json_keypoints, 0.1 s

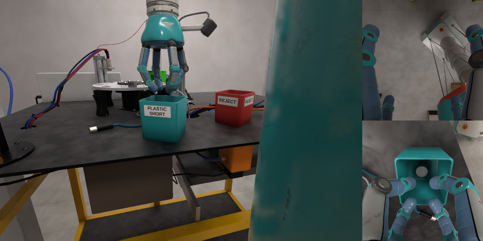R 334 -380 113, 0 1 -100, 51 86 1, 29, tips 0 -21 123, 21 0 123, 0 21 123, -21 0 123. L 419 -7 248, 0 0 -100, 0 -100 0, 126, tips 0 73 123, 73 0 123, 0 -73 123, -73 0 123. Camera 123 -81 149, 48 -83 -30, -87 -50 0
{"right": {"points": [334.0, -381.1, 232.5, 321.8, -401.5, 112.4, 346.9, -359.4, 112.7], "thumb": [0.0, -21.1, 122.7], "index": [21.3, 0.0, 123.0], "middle": [0.0, 21.4, 122.8], "ring": [-21.3, 0.0, 122.9]}, "left": {"points": [419.0, -7.4, 368.1, 419.0, -80.5, 248.1, 418.9, 65.6, 248.0], "thumb": [0.0, 72.7, 123.1], "index": [72.8, 0.0, 123.1], "middle": [0.0, -72.8, 123.1], "ring": [-72.8, 0.0, 123.1]}}

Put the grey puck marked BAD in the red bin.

{"right": {"points": [334.8, -381.5, 234.1, 322.2, -401.9, 114.0, 347.6, -359.7, 114.2], "thumb": [0.0, -21.6, 122.7], "index": [21.5, 0.0, 123.0], "middle": [0.0, 21.9, 122.7], "ring": [-21.4, 0.0, 122.9]}, "left": {"points": [419.2, -7.4, 368.0, 419.2, -80.5, 248.0, 419.1, 65.6, 247.9]}}
